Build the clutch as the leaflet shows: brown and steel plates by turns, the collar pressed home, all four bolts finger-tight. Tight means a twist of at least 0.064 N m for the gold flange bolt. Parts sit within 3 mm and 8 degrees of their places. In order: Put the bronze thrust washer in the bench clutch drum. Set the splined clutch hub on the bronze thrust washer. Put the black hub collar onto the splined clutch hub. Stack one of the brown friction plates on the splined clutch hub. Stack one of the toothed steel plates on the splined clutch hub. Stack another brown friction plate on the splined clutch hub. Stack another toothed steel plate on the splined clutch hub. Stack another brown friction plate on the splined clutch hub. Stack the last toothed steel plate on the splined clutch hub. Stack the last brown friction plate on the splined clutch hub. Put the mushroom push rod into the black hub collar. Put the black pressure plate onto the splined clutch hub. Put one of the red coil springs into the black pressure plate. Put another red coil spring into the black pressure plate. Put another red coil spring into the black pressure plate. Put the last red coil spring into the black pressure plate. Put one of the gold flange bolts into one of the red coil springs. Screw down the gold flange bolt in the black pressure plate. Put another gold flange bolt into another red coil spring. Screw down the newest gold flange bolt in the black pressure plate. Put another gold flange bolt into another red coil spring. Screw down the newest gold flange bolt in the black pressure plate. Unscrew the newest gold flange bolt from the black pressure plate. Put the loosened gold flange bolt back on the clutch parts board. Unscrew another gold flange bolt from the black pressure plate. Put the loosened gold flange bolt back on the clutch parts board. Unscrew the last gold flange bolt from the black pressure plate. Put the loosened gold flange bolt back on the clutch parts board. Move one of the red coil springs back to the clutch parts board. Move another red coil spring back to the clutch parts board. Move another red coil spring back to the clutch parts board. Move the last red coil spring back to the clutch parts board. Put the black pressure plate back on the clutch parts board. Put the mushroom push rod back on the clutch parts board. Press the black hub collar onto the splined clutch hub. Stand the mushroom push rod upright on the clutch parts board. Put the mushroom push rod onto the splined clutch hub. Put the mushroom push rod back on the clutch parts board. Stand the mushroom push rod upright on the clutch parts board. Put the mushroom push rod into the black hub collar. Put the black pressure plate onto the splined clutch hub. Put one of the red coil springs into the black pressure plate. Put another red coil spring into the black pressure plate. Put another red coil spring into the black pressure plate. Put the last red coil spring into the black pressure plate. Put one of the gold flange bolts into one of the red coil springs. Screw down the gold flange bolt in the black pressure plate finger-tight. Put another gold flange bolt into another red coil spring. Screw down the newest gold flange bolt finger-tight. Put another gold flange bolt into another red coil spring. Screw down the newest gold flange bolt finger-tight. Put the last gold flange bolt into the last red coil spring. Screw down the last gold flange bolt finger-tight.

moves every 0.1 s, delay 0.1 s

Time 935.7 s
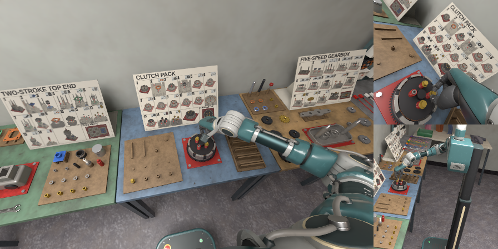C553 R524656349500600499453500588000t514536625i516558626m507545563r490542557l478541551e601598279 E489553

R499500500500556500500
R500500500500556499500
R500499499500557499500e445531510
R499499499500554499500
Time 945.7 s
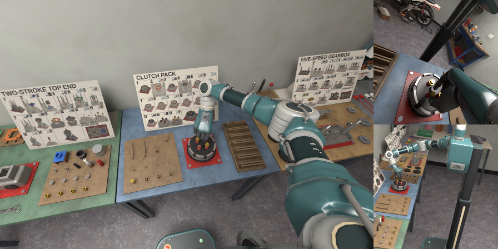C553 R525656349499600500497500400009t515530624i515565625m506543574r490540566l479539560e567583314 E489553

R500500499500464498500
R501500499501485499500
hold
hold
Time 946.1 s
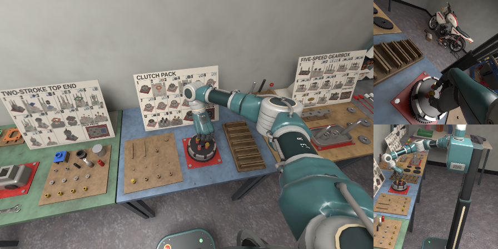C553 R525656348500600499539499408009t515530624i515565625m506543574r490540566l479539560e564582316 E489553

R499499500500501499500t500501500i500498500
R498499499500503499500t500504500i500495500
R499499499500505499500
R500500499500508500500t500504500i501495500e501498501
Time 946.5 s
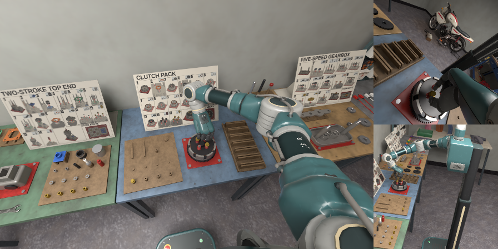C553 R525656349500600499536499407006t515532624i515562626m506543574r490540566l479539560e564582316 E489553

R500500499501517500500t500504500i501495500
R499499499501529500500t500501500i501495500
R499499498501542500500t500501500i500497499
R499500499501550500500t501506498i501493497m500500499r500500498l500500498
